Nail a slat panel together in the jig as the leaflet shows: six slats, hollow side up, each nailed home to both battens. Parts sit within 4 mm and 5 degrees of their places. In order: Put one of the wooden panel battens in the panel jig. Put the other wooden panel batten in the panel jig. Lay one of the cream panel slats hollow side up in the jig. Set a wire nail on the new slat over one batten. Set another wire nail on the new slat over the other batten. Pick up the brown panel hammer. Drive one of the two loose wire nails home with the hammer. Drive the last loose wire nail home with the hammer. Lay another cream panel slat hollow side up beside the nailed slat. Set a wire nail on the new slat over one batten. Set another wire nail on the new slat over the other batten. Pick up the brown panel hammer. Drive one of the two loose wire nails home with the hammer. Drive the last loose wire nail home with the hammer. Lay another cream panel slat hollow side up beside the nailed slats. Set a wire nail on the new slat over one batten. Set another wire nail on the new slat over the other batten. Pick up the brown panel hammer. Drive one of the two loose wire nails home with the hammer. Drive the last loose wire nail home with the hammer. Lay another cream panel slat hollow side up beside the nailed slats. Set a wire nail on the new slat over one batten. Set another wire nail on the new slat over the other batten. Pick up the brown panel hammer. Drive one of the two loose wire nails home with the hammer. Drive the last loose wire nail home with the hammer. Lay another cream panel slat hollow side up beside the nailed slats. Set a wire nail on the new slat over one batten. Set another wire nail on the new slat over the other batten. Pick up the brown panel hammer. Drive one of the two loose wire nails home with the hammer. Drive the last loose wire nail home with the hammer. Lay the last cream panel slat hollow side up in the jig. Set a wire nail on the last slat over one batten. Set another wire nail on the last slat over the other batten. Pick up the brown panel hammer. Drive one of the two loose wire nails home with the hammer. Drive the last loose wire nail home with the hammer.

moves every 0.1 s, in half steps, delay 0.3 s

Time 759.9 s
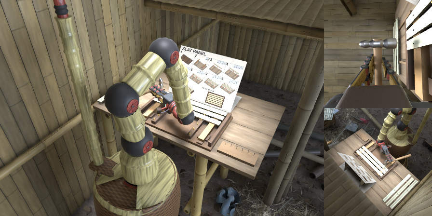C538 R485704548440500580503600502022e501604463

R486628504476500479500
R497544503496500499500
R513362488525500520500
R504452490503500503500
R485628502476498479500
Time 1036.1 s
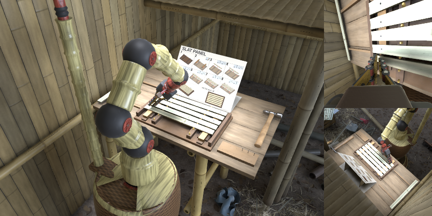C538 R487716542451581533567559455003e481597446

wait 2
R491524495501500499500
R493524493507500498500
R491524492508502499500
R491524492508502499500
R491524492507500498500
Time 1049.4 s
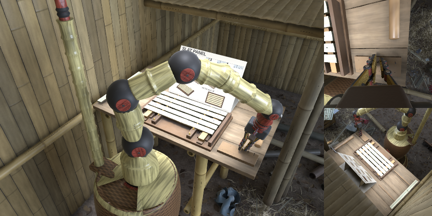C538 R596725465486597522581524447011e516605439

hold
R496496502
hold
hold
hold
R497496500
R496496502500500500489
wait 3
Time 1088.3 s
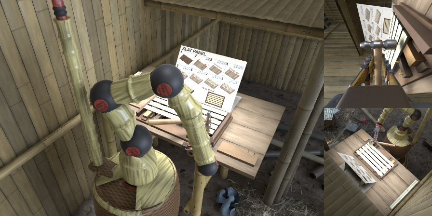C538 R542710491497501600504600499024e504611428

R499536504497500500500e513522501
R503334476536500502500
R497314470536500502500
R489414485
hold
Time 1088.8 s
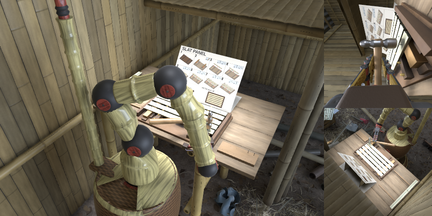C538 R543701490498494600502600506023e504612428

hold
hold
R496492496
hold
hold
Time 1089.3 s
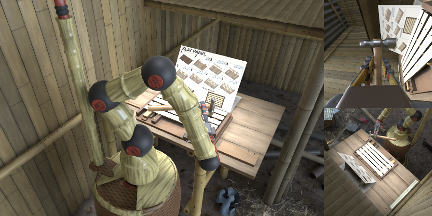C538 R542684488497482598502598518022e496604429

hold
R493494502499498499500
R489516506491498498500
R493630520464500498500
R499710526450502499500
R499550504489500501500
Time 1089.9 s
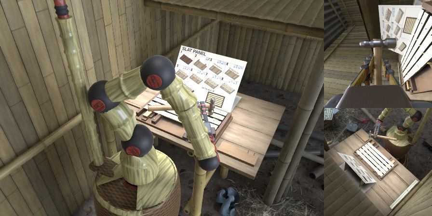C538 R541684487497483598502598517022e495604429

R499358480530500500500
R497450492503500500500
R492630515470500498500
R500540506499500501500e511530502
R502360480533500502500
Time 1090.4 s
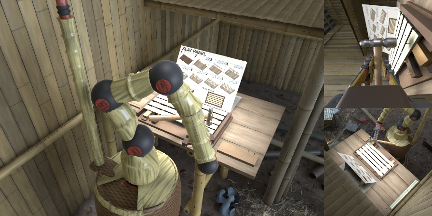C538 R541701490497497600502600503023e498605429

R495450490503500500500
R490638515466500496500
R499594513484500500500
R503416487518500500500
R500320473537500506500
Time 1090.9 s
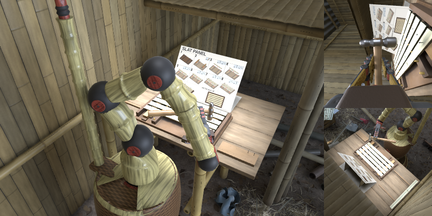C538 R540696489497497600503600503022e496605429

R494446492509500502500
R497648519463500499500
R500638518470500500500
R498460493511500502500
R498330475534500506500
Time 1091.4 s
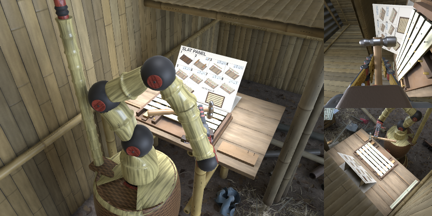C538 R540692489497492600504600508022e496605429

R495404485516498503500
R497612513470500500500
R500628516472500499500
R498424490520500502500
R497376482524500500500
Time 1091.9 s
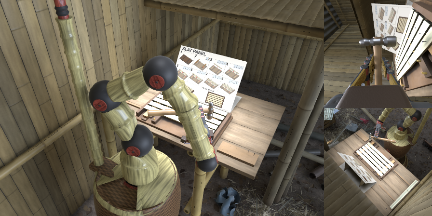C538 R540692489497492600503600509022e497604428

R490564505480500496500
R498614514479500500500
R502424491521500503500
R500376482523500499500
R490566505480498496500
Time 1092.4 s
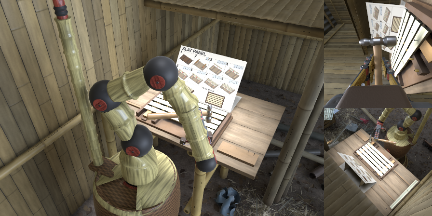C538 R539703490497501600504600499022e501606428

R494616513480500498500
R499426492521500503500
R498304472540500500500e422434506
R489362479527498497500
hold
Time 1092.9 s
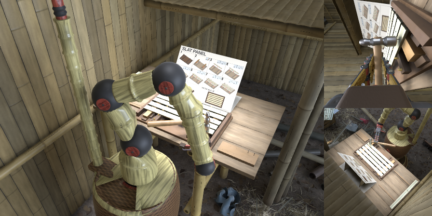C538 R538709491496504600503600496022e506610428

R503496500507498501500
hold
hold
hold
hold
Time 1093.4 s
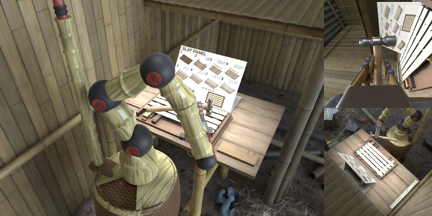C538 R539685488496484599502599516022e496602428

hold
hold
R514498502496496496500
R532500507490492494500
R552504514481488491500
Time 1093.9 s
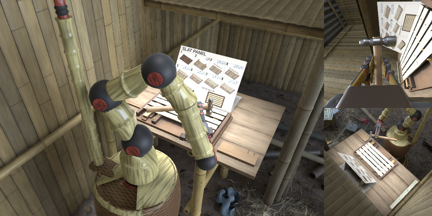C538 R538685488496484599502599516022e496602428

R568506517474484490500
R576506519469482486500
R578506518469482486500
R576506517469484486500
R576506516469484486500
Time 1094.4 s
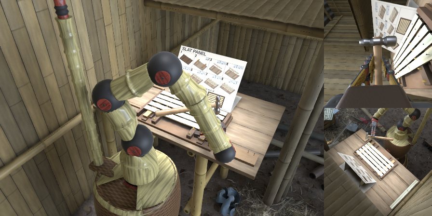C538 R551686491484500599507600501022e501601429

R576508519472484486500
R576508519472482486500
R576508519472482486500
R575506518471482485500
R575506518471484485500
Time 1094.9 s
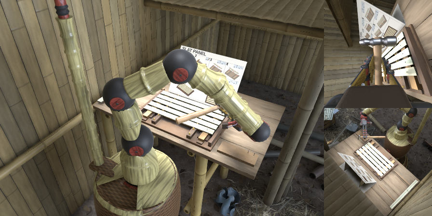C538 R570689496470527592519596478022e512601433

R575504518471484485500
R575506518472482486500
R578506518472482486500
R575510518472482486500
R573512520471482485500
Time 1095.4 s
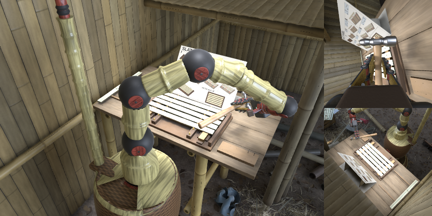C538 R593693501459557572537582456022e527604439

R569516521472482483500
R567518521473484482500
R561522522475488478500
R558524522477488472500
R554526524478488470500
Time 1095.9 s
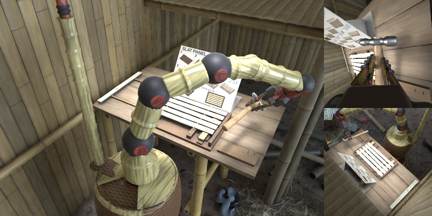C538 R613697507457578546555563445022e544612450

R552530522480488469500
R553534525480490469500
R553534525478490470500
R553536525478488470500e516544549
R551538524478488470500
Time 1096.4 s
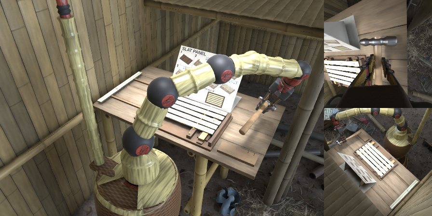C538 R629706514474594523573535441022e550619460

R544544520481490473500
R535548518486492477500
R519558509491494486500
R504562501
R498548496500500497500
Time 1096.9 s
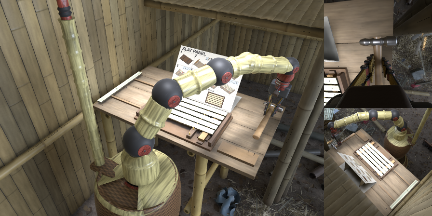C538 R642716520494600504583508444022e552628471

R496528496
R497506497
hold
hold
hold
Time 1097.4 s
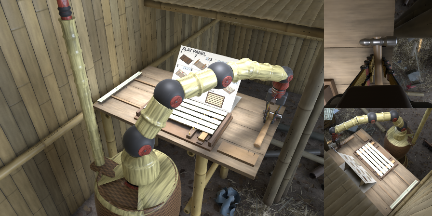C538 R645731521500600500584500446022e554634474

R496500499499500501520
hold
hold
hold
hold
hold
